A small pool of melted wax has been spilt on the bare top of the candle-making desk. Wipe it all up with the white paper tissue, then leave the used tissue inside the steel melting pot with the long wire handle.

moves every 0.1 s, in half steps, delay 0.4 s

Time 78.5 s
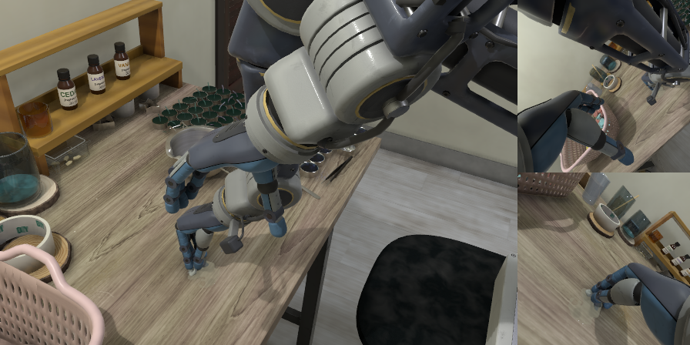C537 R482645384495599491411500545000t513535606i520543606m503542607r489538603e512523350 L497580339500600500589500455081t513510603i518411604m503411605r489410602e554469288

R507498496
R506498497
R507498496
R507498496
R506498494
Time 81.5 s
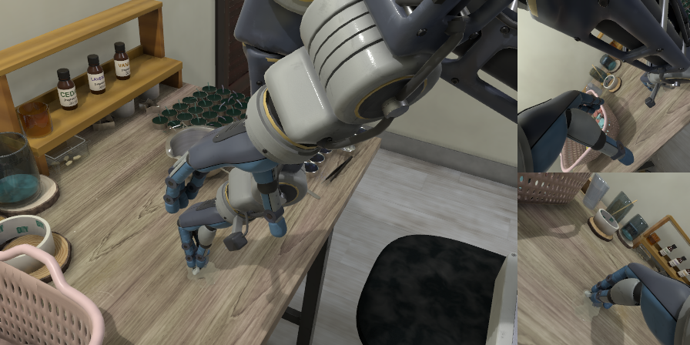C537 R482641382495599491411500545000t513535606i520543606m503542607r490538603e514519349 L497580339500600500589500455081t513510603i518411604m503411605r489410602e554469288

R503504497
R503500497
hold
hold
R504498499
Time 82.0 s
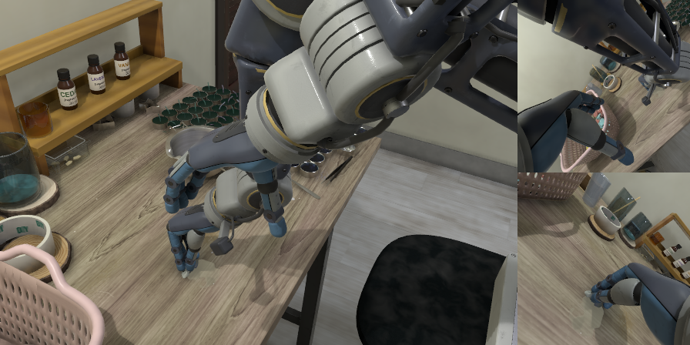C537 R479644383495599491411500545000t513535606i520543606m503542607r490538603e513522351 L497580339500600500589500455081t513510603i518411604m503411605r489410602e554469288

R506498497
R507498496
R507498496
R507498496
R507498496
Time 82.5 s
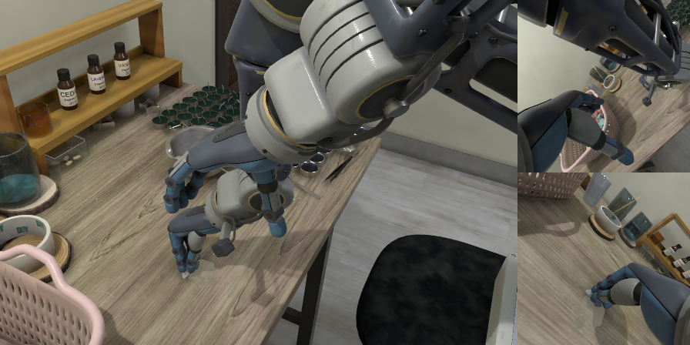C537 R479645382495599491411500545000t513535606i520543606m503542607r490538603e512522350 L497580339500600500589500455081t513510603i518411604m503411605r489410602e554469288

R506498494e503498506
R506500494e506496511
R507500496
R507498496
R507498496
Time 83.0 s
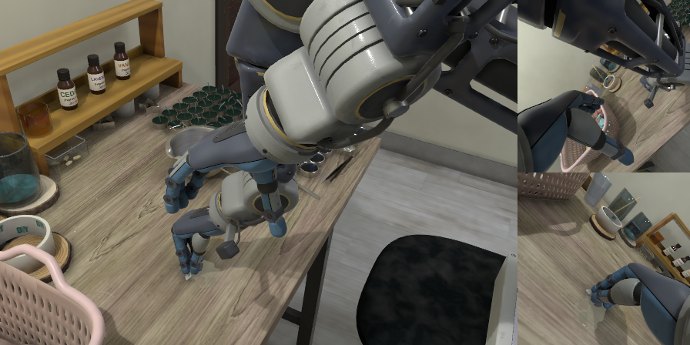C537 R481645381495599491411500545000t513535606i520543606m503542607r490538603e512522350 L497580339500600500589500455081t513510603i518411604m503411605r489410602e554469288

R507498496
R507498496
R507498496
R507498496
R507498496
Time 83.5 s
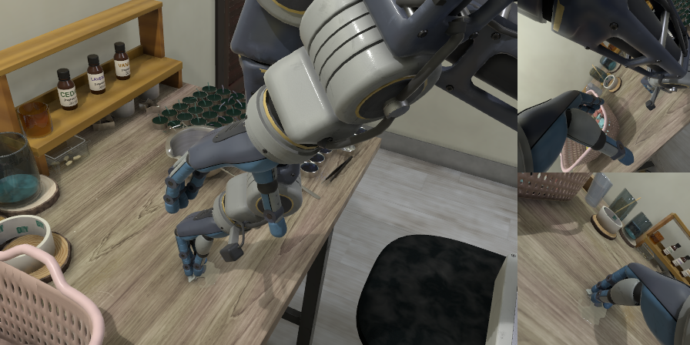C537 R482645381495599491411500545000t513535606i520543606m503542607r489538603e513522351 L497580339500600500589500455081t513510603i518411604m503411605r489410602e554470288

R507498496
R507498496
R507498496
R506498497
R506498497
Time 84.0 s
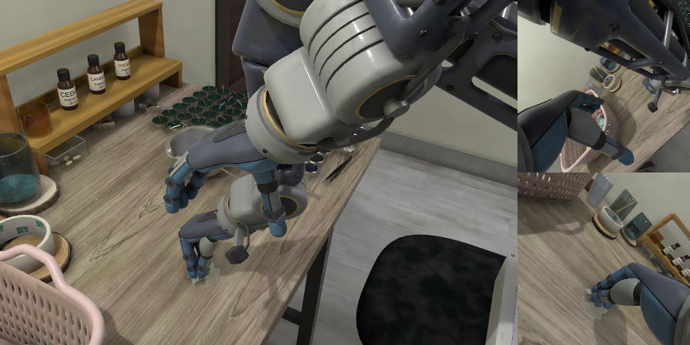C537 R484645379495599491411500545000t513535606i520543606m503542607r490538603e513521350 L497580339500600500589500455081t513510603i518411604m503411605r489410602e554470288

R506498497
R504498496
R506498494
hold
R506498497
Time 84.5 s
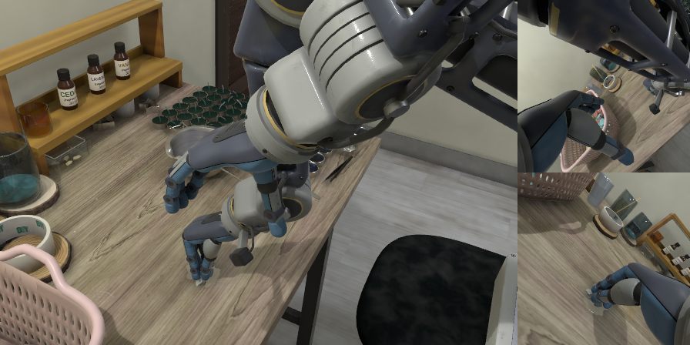C537 R485645379495599491411500545000t513535606i520543606m503542607r490538603e513521350 L497580339500600500589500455081t513510603i518411604m503411605r489410602e554470288

R506498494
R506498494
R506498497e504498510
R506498497e507496516
R506500497
